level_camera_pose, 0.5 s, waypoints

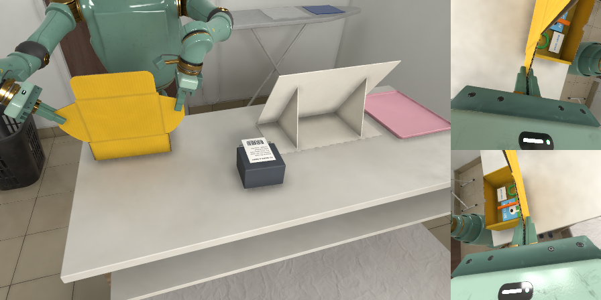R -469 441 707, 68 71 19, 18 9 -98, 2. L -144 438 770, -32 95 3, -20 -9 98, 2. Base. Camera 1400, 0 62 79, 100 1 0
R383610427568571519518509402002 L464609443468595503480491598002 B500500500

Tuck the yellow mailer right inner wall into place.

R382610430570572505498509400000 L463609445470595496461491592000
